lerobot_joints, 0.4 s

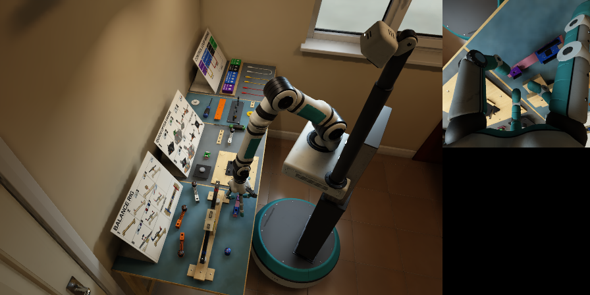R joints -48 43 124 0 12 28, 326 294 38, 0 0 -100, 94 34 0, 43, tips 0 -29 133, 110 -35 132, 17 24 132, -17 24 133, -111 -36 131. Torso joints 780. Base. Camera -18 1058 1378, 33 -56 -76, -86 -52 1
{"j1.pos": -47.7, "j2.pos": 43.3, "j3.pos": 124.4, "j4.pos": 0.4, "j5.pos": 12.2, "j6.pos": 27.7, "grip.pos": 27, "thumb_x.pos": 0.0, "thumb_y.pos": -29.0, "thumb_z.pos": 132.9, "index_x.pos": 109.7, "index_y.pos": -35.3, "index_z.pos": 132.2, "middle_x.pos": 17.3, "middle_y.pos": 23.9, "middle_z.pos": 132.4, "ring_x.pos": -17.1, "ring_y.pos": 23.8, "ring_z.pos": 132.6, "little_x.pos": -111.5, "little_y.pos": -36.0, "little_z.pos": 130.5, "t1.pos": 780.0, "forward.pos": 0.0, "left.pos": 0.0, "turn_left.pos": 0.0}

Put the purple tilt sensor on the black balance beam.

{"j1.pos": -47.2, "j2.pos": 45.7, "j3.pos": 123.5, "j4.pos": 0.4, "j5.pos": 10.8, "j6.pos": 27.1, "grip.pos": 27, "thumb_x.pos": 0.0, "thumb_y.pos": -29.0, "thumb_z.pos": 132.9, "index_x.pos": 113.8, "index_y.pos": -36.5, "index_z.pos": 128.0, "middle_x.pos": 16.8, "middle_y.pos": 23.7, "middle_z.pos": 132.6, "ring_x.pos": -17.2, "ring_y.pos": 23.6, "ring_z.pos": 132.8, "little_x.pos": -112.5, "little_y.pos": -36.4, "little_z.pos": 129.6, "t1.pos": 780.0, "forward.pos": 0.0, "left.pos": 0.0, "turn_left.pos": 0.0}
